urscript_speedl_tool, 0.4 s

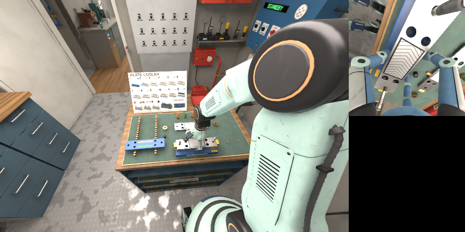R 127 609 338, 0 100 0, -9 0 100, 68, tips 0 -47 147, 33 22 147, -34 22 146. Base. Head -5 49. Camera 680, 0 75 66, 100 0 0

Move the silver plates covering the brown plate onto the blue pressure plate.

speedl(in_tool([0.000, -0.001, -0.009, 0.00, 0.00, 0.00]), a=5)
rq_move(161)
set_thumb([0.000, 0.019, -0.005])
set_index([0.000, -0.013, -0.003])
set_middle([0.000, -0.013, -0.002])
set_base([0.000, 0.000, 0.000])
set_head([0.00, 0.00])
